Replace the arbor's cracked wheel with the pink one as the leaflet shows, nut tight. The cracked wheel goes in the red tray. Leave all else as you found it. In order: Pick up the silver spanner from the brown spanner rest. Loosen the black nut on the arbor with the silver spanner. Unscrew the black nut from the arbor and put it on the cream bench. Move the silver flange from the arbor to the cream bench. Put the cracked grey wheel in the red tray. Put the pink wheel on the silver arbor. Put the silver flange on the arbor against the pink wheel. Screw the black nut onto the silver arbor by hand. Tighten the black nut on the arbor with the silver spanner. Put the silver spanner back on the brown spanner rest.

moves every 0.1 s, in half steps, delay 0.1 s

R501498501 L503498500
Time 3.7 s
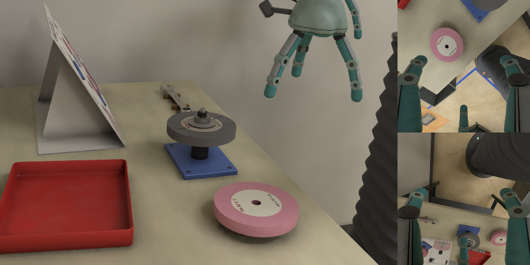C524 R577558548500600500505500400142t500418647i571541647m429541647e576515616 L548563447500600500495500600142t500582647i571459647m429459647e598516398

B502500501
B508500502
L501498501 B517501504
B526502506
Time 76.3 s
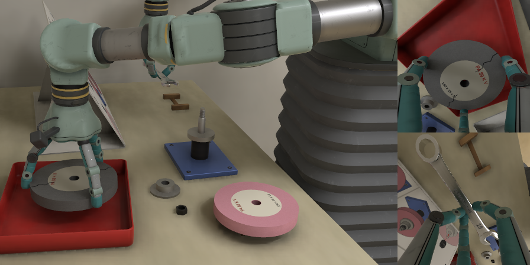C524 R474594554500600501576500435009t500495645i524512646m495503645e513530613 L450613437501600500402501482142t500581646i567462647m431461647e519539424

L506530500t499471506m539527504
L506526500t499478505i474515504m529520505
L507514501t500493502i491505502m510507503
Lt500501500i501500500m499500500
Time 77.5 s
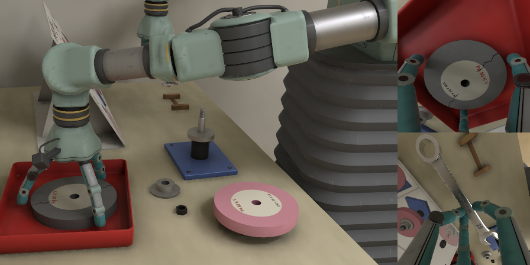C524 R474594554500600500576500435009t500495645i524512646m495503645e513530613 L450620437500600500402500482142t500590642i577456643m422456642e519543427

Lm500499500
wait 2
L507476498
L507454498
L510424498
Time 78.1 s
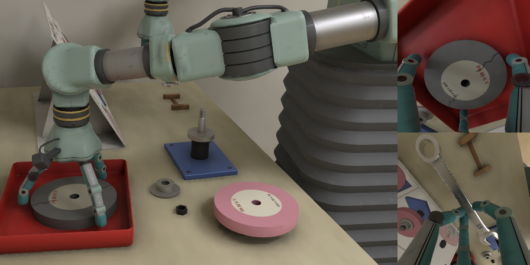C524 R474594554500600500576500435009t500495645i524512646m495503645e513530613 L450619437500600500402500482142t500590642i577455642m422455642e519543427

L517408497t500501499i501499499m499500499
L542418499500498500500e517456433
L571440496500496500500t500501500
L596462495500494500500t500501499i501499499m499499499
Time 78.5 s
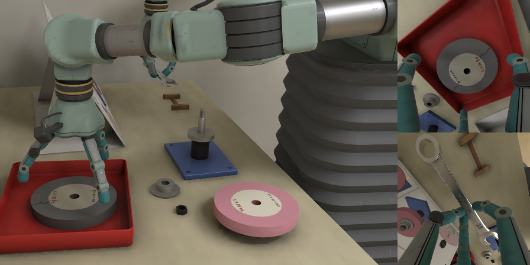C524 R474594555500600500576500435009t500495645i524512646m495503645e513530613 L453607437500600500402500482142t500591641i578455641m422455641e520536420

L622476494500492500500t500501500
L641482494500492500500t500501499i502499499m499499499
L658488494501492499500
L670490493501492499500t500501499m499499499
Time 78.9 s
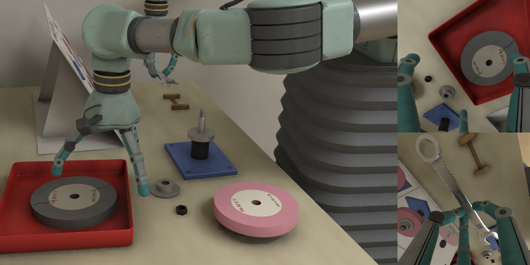C524 R474594554500600500576500435009t500495645i524512646m495503645e513530613 L470604436499600499402499478142t500592641i580454641m421454640e528533402

L674492495501490499500
L677492495501490499500t500502499i501500499m498499499
L677492495501490499500
L675492493501492499500i502499499
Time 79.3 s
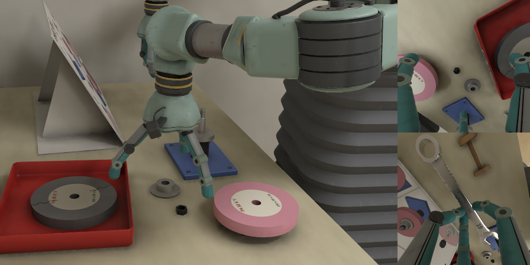C524 R474594554500600500576500435009t500495645i524512646m495503645e513530613 L495603435499600500404499473142t500593640i581453640m419453640e542532387

L671492495501492499500t500501499
L665494495500492497500
L643494495500492497500
L612494496
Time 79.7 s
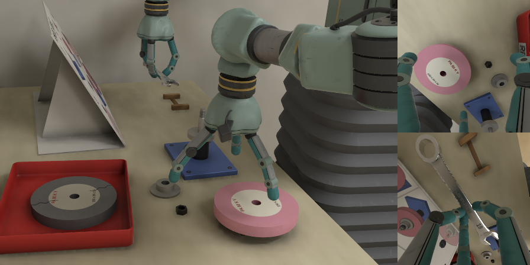C524 R474594554500600501576500435009t500495645i524512646m495503645e513530613 L520602434499600500405499469142t500595639i583452639m419453639e555533376

L574496498
L540496499501498499500
hold
hold
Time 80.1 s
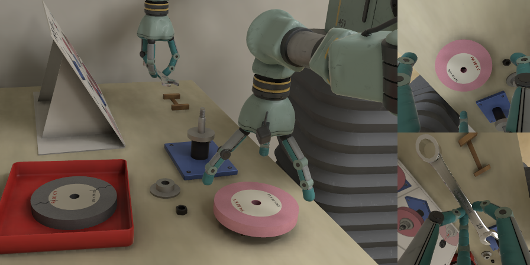C524 R474594554500600501576500435009t500495645i524512646m495503645e513530613 L531602434500600500406500467142t500595639i583452639m419453639e562534372

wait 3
L501498501
L499500501
hold
hold
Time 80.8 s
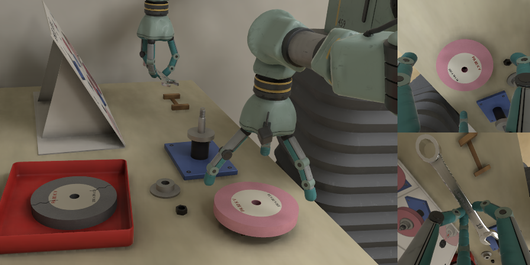C524 R474594554500600501576500435009t500495645i524512646m495503645e513530613 L531601434500600500406500467142t500595639i583452639m419453639e563534372

hold
hold
L503516500
L501536501499500501500t500499501i499501500
L501558501
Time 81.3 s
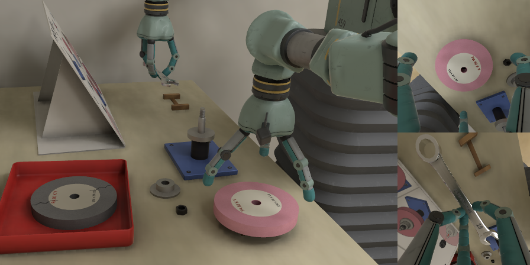C524 R474594554500600501576500435009t500495645i524512646m495503645e513530613 L531602434500600500406500467142t500595639i583452639m419453639e562534372

L499566501i498501501m501501500
L500564500t500499501m501501501
L500556500
L503538500
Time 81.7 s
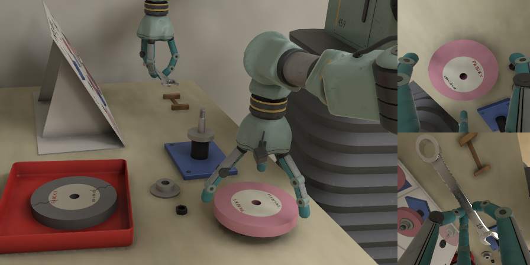C524 R474594554500600501576500435009t500495645i524512646m495503645e513530613 L530611434500600500406500467142t500594640i581454640m419453639e562539373

hold
hold
Lt500495503i496502503m504502503
Lt500494503m505503503
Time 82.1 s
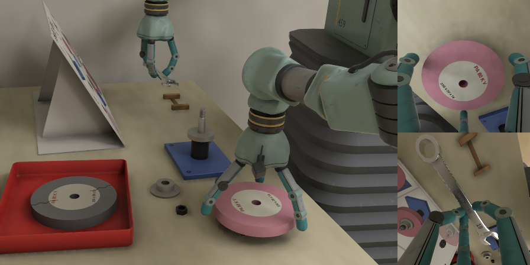C524 R474594554500600501576500435009t500495645i524512646m495503645e513530613 L531616434500600500406500467142t500593640i580454640m420454640e562542373

Lt500495503i496503503m505503503
Lt500497502i495503503m504502503
Li496503503
Lt500497502i496502503m503502503
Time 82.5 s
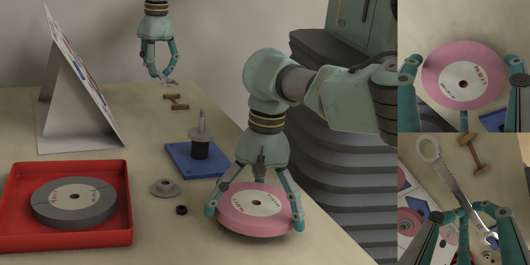C524 R474594554500600501576500435009t500495645i524512646m495503645e513530613 L531616434500600500406500467142t500587644i576456643m424456643e562542373

Lt500496502i496502502m505503502
Lt500496502i495503501m506503502
Lt500496501i495503501m506503501
Lt500496501i501499500m499499500
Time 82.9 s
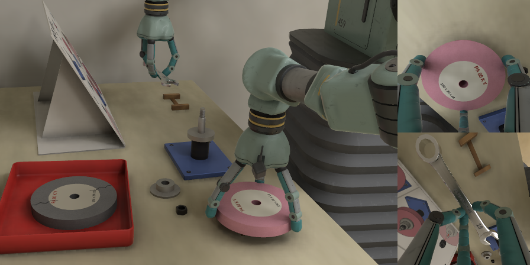C524 R474594554500600501576500435009t500495645i524512646m495503645e513530613 L531616434500600500406500467142t500583646i571459646m428459646e562542373

Lt500501500i497501502m503502502
Lt500491503i482510505m517510505
Lt500480505i467519506m533519506
Lt500471506i459524504m542524505
L500498500t500471505
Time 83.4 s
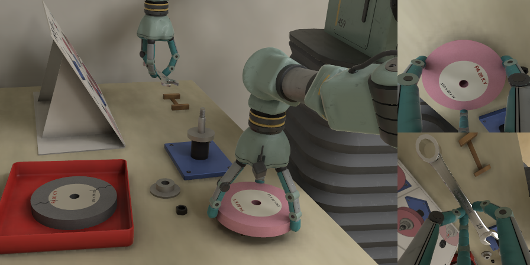C524 R474594554500600501576500435009t500495645i524512646m495503645e513530613 L531616434500600500406500467142t500581647i568461647m431461647e562542373

hold
Lt500472505
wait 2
L500478500
L500456503
L497424506
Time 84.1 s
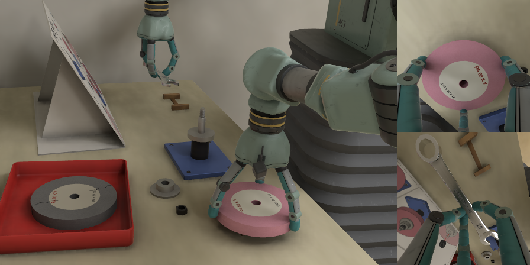C524 R474594554500600501576500435009t500495645i524512646m495503645e513530613 L531616434500600500406500467142t500580647i568461647m431460647e562542373

L496398516
L485382544
L473384577
L459394607
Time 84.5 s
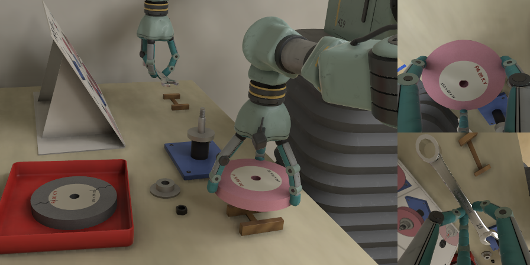C524 R474594554500600501576500435009t500495645i524512646m495503645e513530613 L529602437499600500406499467142t500580647i568461647m431460647e560536373

L450406624
L445422633e372460613
L445436638e380464620
L444456643
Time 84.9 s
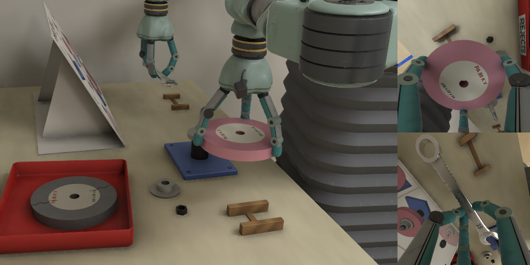C524 R474594554500600501576500435009t500495645i524512646m495503645e513530613 L520588457500600499406500467142t500580647i568461647m431460647e538529390

L443474647
L441488648i460521503m540524504
L442496644
L452500623
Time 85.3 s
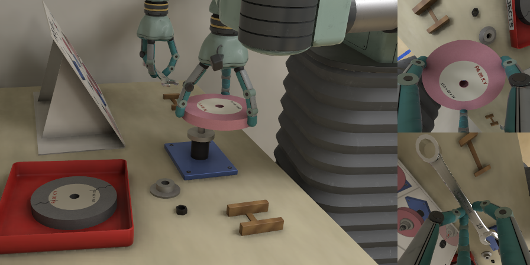C524 R474594554500600501576500435009t500495645i524512646m495503645e513530613 L512586476500600499406500467142t500580647i568461647m431460647e527527405

L464502596
L477498559
L489496529
hold
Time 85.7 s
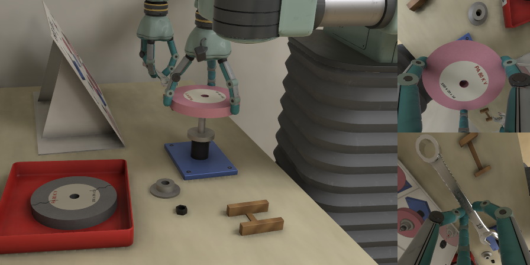C524 R474594555500600500576500435009t500495645i524512646m495503645e513530613 L506587491500600499406500467142t500580647i567461647m431460646e519528421

hold
hold
hold
hold
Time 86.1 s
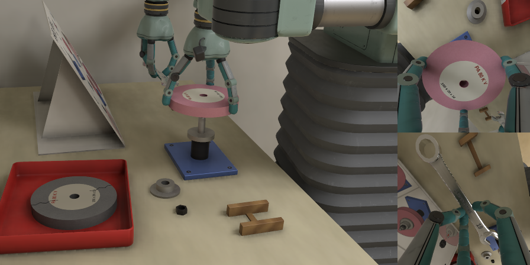C524 R474594554500600501576500435009t500495645i524512646m495503645e513530613 L506587492500600500406500467142t500580647i567461647m431460646e518528423

L503498500i462522503
L506502500
L504506498
L504508498
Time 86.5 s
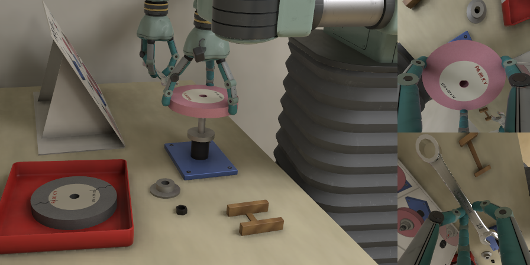C524 R474594555500600500576500435009t500495645i524512646m495503645e513530613 L506588492500600500406500467142t500580647i568461647m431460647e518528423

L504510498
L504510498
L504510498
L504510498
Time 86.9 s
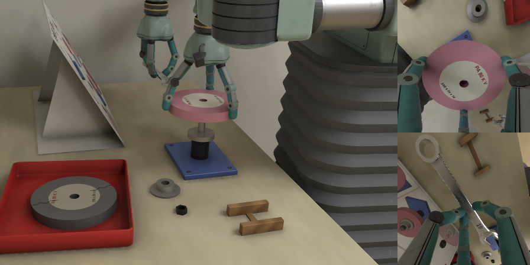C524 R474594554500600500576500435009t500495645i524512646m495503645e513530613 L506591492500600500406500467142t500580647i568461647m431460647e518531423

L503510497
L503510497
L501510499
L503510500
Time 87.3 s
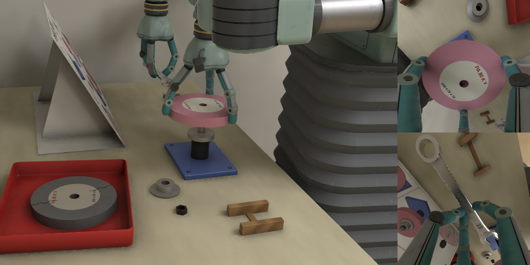C524 R474594554500600500576500435009t500495645i524512646m495503645e513530613 L506593492500600500406500467142t500580647i568461647m431460647e518532423

L503510500
L504508498
L504508498
L504510498
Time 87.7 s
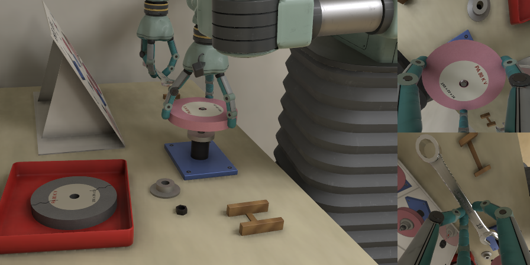C524 R474594554500600500576500435009t500495645i524512646m495503645e513530613 L506596492500600500406500467142t500580647i568462647m431460647e519534423

L504512498
L503510500i461520504m539525504
L503510500
L503510500
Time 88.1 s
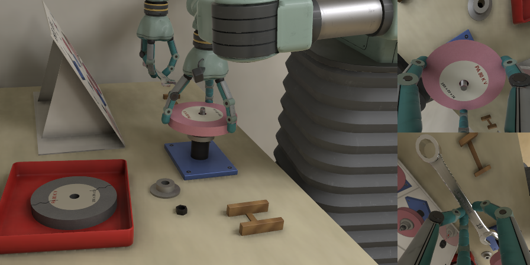C524 R474594554500600500576500435009t500495645i524512646m495503645e513530613 L506598492500600500406500467142t500580647i568461647m431460647e519535423

L503510500
L503510500
L503510500
L503510500
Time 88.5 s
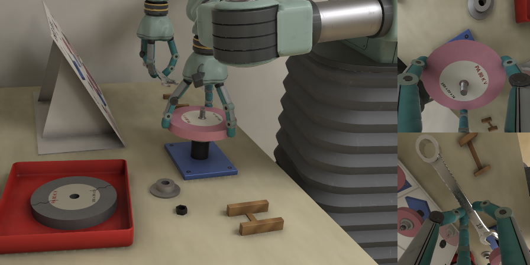C524 R474594554500600501576500435009t500495645i524512646m495503645e513530613 L506601492500600500406500467142t500580647i568461647m431460647e519537423

L503510500
L503510500
L503508500
hold
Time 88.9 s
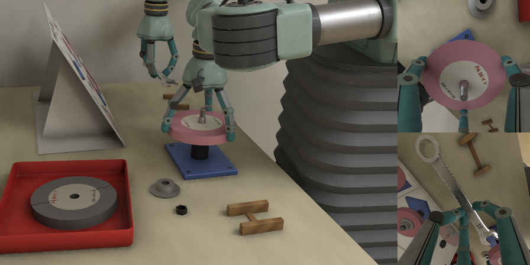C524 R474594554500600501576500435009t500495645i524512646m495503645e513530613 L506603492500600500406500467142t500580647i568461647m431460647e519539423

hold
L503492500
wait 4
L504492498
Lt499471505i462520504m538526504
hold
hold
hold
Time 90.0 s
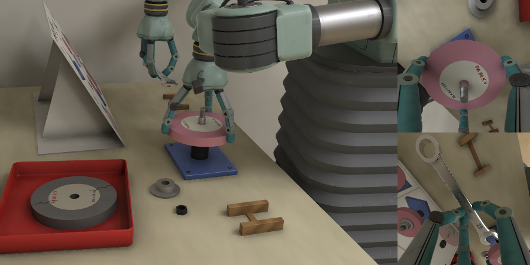C524 R474594554500600500576500435009t500495645i524512646m495503645e513530613 L506603492500600500406500467142t500581647i568461647m431461647e519539423

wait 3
L503498500t499478505i472515505m529519506
Lt500493502i491505503m510506503
Lt500501500i501500500m499500500
Lt500502500i502499500m498499500
Lt500503500i502498500m498499500
L503496497t500503499i502498499m497498499
Lt500507495i507495495m494496496
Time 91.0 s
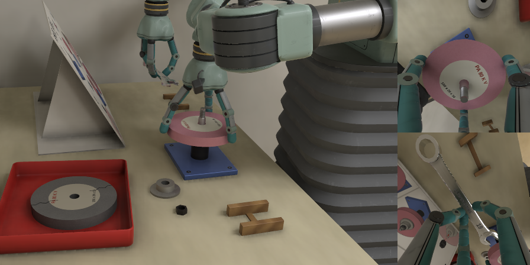C524 R474594555500600500576500435009t500495645i524512646m495503645e513530613 L506603492500600500406500467142t500586646i572459646m428459646e519539423

hold
L503498497t500503498i505497497
hold
hold
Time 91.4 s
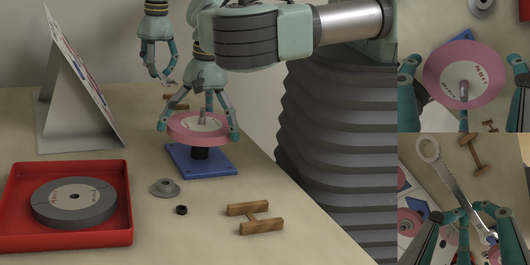C524 R474594554500600500576500435009t500495645i524512646m495503645e513530613 L506603492500600500406500467142t500591642i578455642m422455642e519539423

hold
L504496498
L503480500
L503460500t500495503i496502503m504502503
L501440499t500494502i495503502m504502502
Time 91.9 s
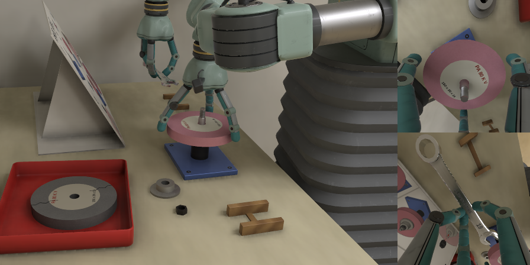C524 R474594554500600500576500435009t500495645i524512646m495503645e513530613 L506602492500600500406500467142t500590642i578455642m422455642e519539423

L503428497t500489504i488507505m512507505
L500426492t500496502i495503503m505503503
L495432485t500496502i496502502m505503502
L488448469t500495500i496502500m504503500
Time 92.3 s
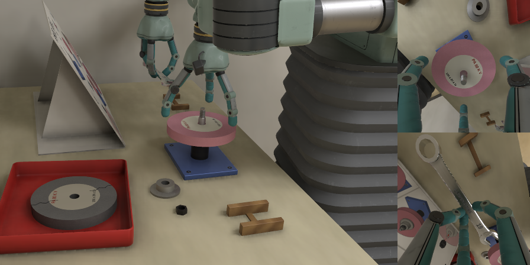C524 R474594555500600500576500435009t500495645i524512646m495503645e513530613 L506593492500600500406499467142t500581646i570460647m430460646e519533423

L481464454t500498500i494504502m506504502
L475480437t500491503i481511503m519511503
L469490426t500495500i496502500m505502500
L467496422t500490499i494503498m506503498
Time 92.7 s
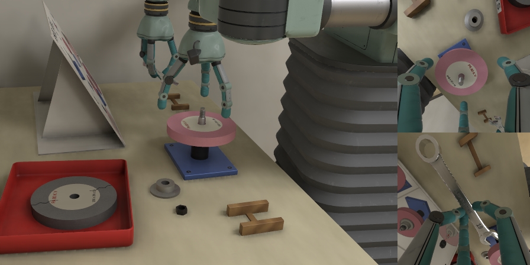C524 R474594555500600500576500435009t500495645i524512646m495503645e513530613 L502588485500600500406500467123t500575648i558467649m442467649e520528418

L466498420t500493498
L466498420t500492499i494504498m506503498
L466500420t500492500m505503500
L466502423t500491500i496503500m505503500
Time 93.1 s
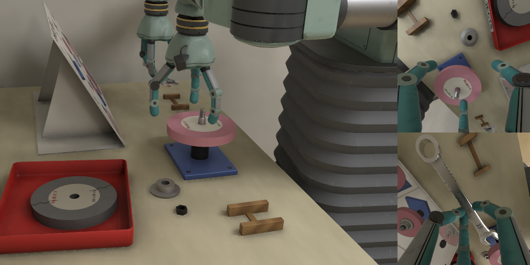C524 R474594554500600500576500435009t500495645i524512646m495503645e513530613 L497587474500600500406500467110t500564646i554469646m446469646e524526410

L469506426t500492500i492504500m508505500
L472512434t500493500i495503500m509506500
L476520441t500494500i492504500m507504500
L480530451t500494500i490505500m505503500
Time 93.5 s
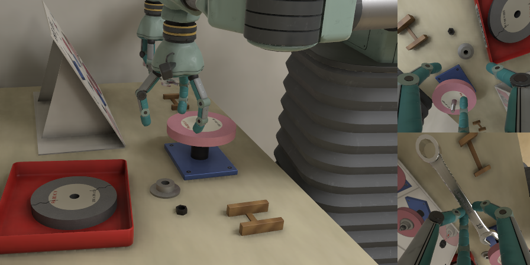C524 R474594554500600500576500435009t500495645i524512646m495503645e513530613 L492589463500600500406500467091t500555647i547473646m455474646e528526403

L485540461t500493500i489506500m507504500
L491550475500500500500t500493500i490506500m510505500
L497560486t500489500m511506500
L500562494t500488500m505503500
